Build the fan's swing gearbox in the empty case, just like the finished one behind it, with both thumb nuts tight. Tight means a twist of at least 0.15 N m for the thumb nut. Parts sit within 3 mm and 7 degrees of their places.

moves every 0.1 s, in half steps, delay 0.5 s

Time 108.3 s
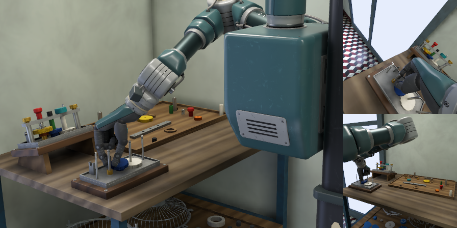C516 R457615563493599487403497525003t515533625i516559626m506544572r490541564l478539557e533537624

R500496497
R500488497
R500478497
R501472496
R501464496
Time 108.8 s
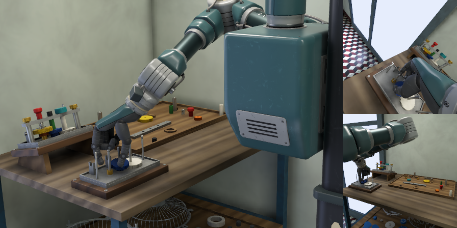C516 R458615563493599487403497525020t515522625i515570626m506544574r490540566l479539559e533537624

R501456496
R500454497
R500458497
R501468499
hold
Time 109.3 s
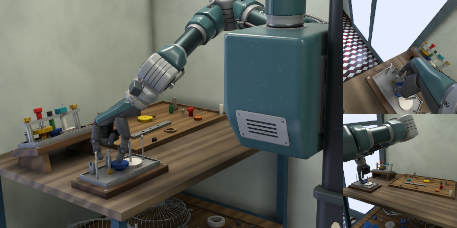C516 R457611563493599487403497525019t515523624i515570626m506544574r490540566l479539559e534535624

R500496497
hold
hold
R502498507t500498500i500502500
R505496518500502500500
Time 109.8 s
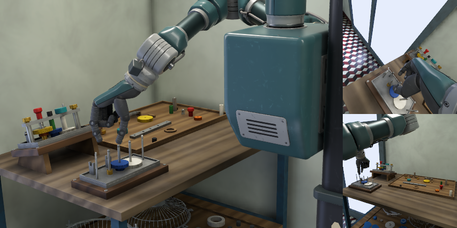C516 R458600563493599487403497525019t515523624i515570626m506544574r490540566l479539559e537527623

R509492535500508500500
R511488545500512500500e536490513
R512484559500520500500
R513480570500526500500
R516482576500530500500
R522484578501532499500
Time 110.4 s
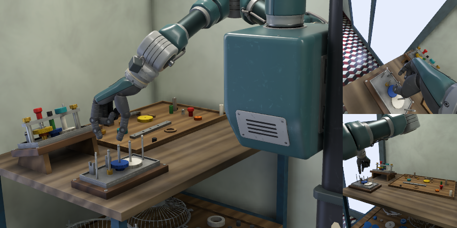C516 R458600565493599487403497526021t515522625i515571626m506544574r490540566l479539559e539527624

R526490579501534499500
R530496580500534500500e552500511
R536502580500532500500
R540504578501532499500
R539506577501532499500
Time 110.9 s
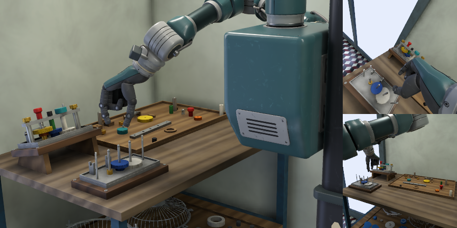C516 R462595583491599488411497545022t515521625i515572626m506544574r490540566l479539559e551525628

R537506576503532500500
R537508576501534499500
R537508576501534499500e537510503
R536508577500532500500
R534508579500532500500
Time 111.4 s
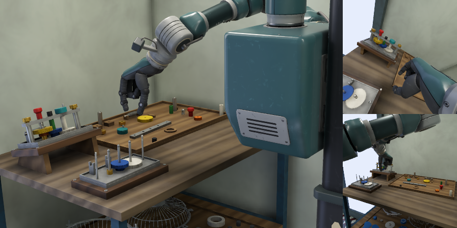C516 R470595605488599491429498570022t515521625i515572626m506544574r490540566l479539559e565527631

R536506577501532499500
R536504577503532500500e524506500
R537504579503534500500
R539506580501534499500
R543510575500532500500
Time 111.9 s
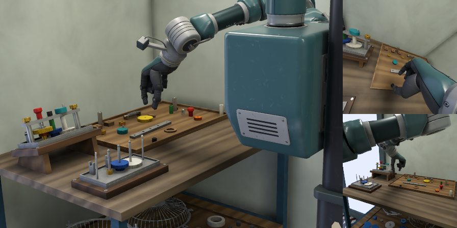C516 R480597627486599495453498588022t515521625i515572626m506544574r490540566l479539559e576530632

R545514570500532500500
R551516564501534499500
R550514561501532499500
R552514562500532500500e515508498
R551516564500530500500
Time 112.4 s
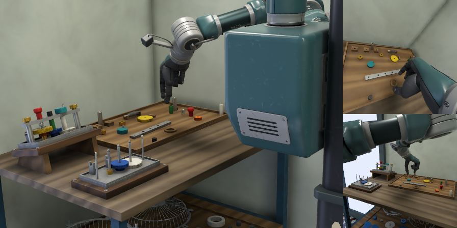C516 R491599650486599500483498598022t515521625i515572626m506544574r490540566l479539559e583533633

R548516564503520500500e521528500
R546518560
R534530543
R517540523
R505544507
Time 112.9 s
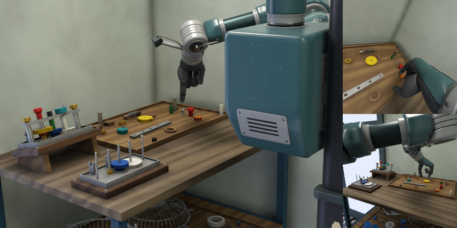C516 R504603668486599503513498599022t515521625i515572626m506544574r490540566l479539559e589536633

R501540499500500500500
R502532494
R501522496
R503510497
hold
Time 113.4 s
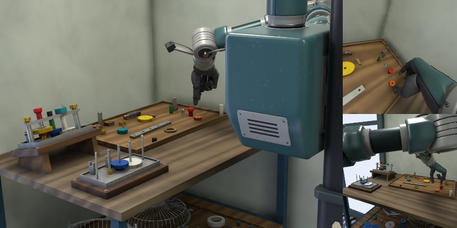C516 R514611682487599505522498598022t515521625i515572626m506544574r490540566l479539559e593542632

R500498497
hold
hold
hold
R500500497
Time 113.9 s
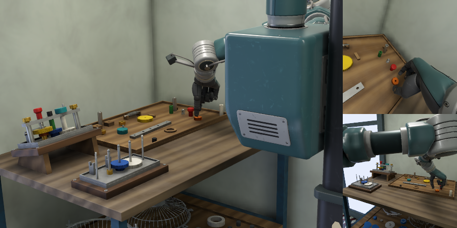C516 R515619682487599505522498598022t515521625i515572626m506544574r490540566l479539559e592545633

R500504500
R497508503
R497510503
R499510499
R500510497
R501506499
R501504499
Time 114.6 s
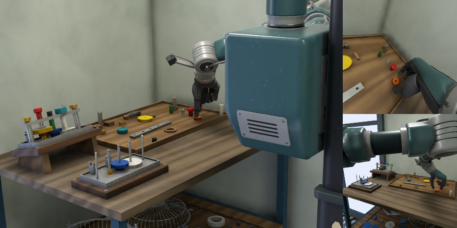C516 R515620683487599505522498598022t515521625i515572626m506544574r490540566l479539559e592545633

R501502499
R500502497
R500502497
R501504499
R501504499
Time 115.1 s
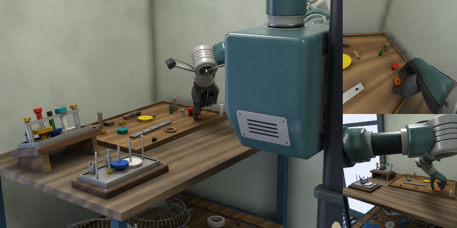C516 R514623683487599505522498598022t515521625i515572626m506544574r490540566l479539559e590546633

R501504496
R500498497
R501498499
hold
hold
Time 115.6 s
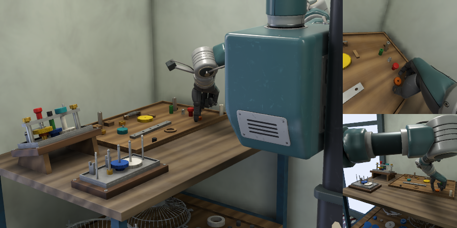C516 R514624684487599505522498598022t515521624i515572626m506544574r490540566l479539559e590546633

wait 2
R501498496t500506500i500494500
R502498494
R502498494i500494500
Rt500505500i500494500
Rt500504500i500494500
Rt500504500i501494500
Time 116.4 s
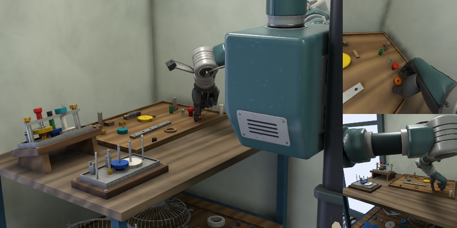C516 R514624683487599505522498598021t515521624i515572626m506544574r490540566l479539559e590546633

Rt500501499i500498499
R500500497t500505498i501494498m500500499r500500499l500500499
Rt500510497i501490497m500500497r500500497l500500497
R500502497t501511497l501500497
Rm500500497r500500497
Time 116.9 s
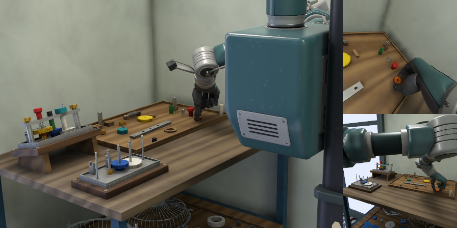C516 R515624683487599505522498598010t515529625i515563626m506544574r490540566l479539559e591546633

R500502497t501510498m500500497r500500497l501501498
Rm500500497l500500498
Rm500500497r499500497l500500498
Ri502490497m500500497r499500497l500500498
hold
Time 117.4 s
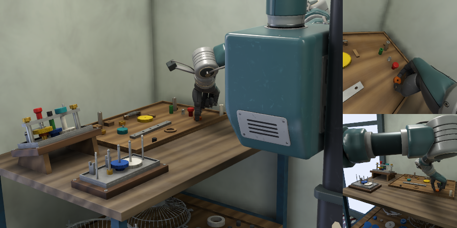C516 R515624683487599505522498598008t515529624i515561626m507544572r491540563l479539557e590546633

Rt502509498m500500497r500501497l500501498
R500500497
R501494496m500500497l500501498
R501484496
R501474499t502510497i501491497m500501498r500501499l500501499
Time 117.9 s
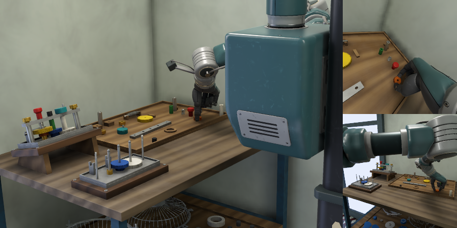C516 R514624683487599505522498598008t515530624i516562626m507544567r490540559l479540554e590546633

R500466497
R500458494
R498452487t500510498r500502499
R490450478
R479456463500496500500
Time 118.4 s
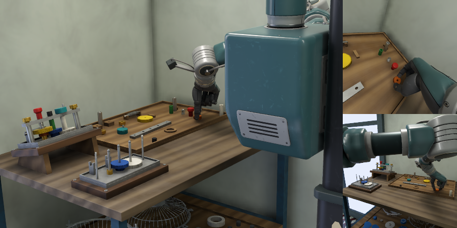C516 R515622683487599505522498598009t516529624i516561626m507544564r490541557l478541551e591546633

R469464448500486500500
R462472437500478500500
R459476434500474500500e492486501
R456478435500472500500
R458480433500470500500
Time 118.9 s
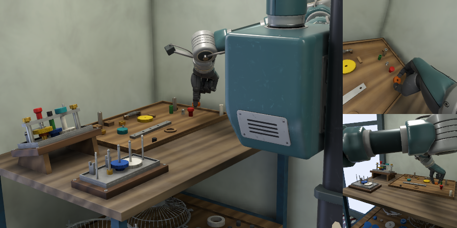C516 R513610680487599505521498598009t516529624i516561625m507545563r490543556l478542551e593543633

R461478433500470500500
R462476434500472500500
R462476434500472500500
R462476431499470499500e484484500
R460476427499470499500
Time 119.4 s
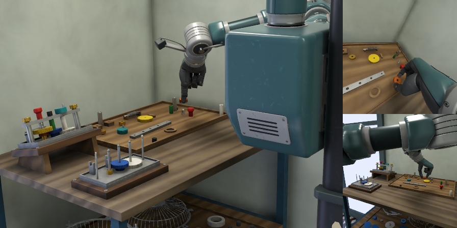C516 R502604663486599503499497600009t515529624i516561625m507545563r490543556l478542551e591540633

R460478427500470500500
R462484426500472500500
R464492426499472501500
R467496425499470501500e474488499
R467496425500470500500
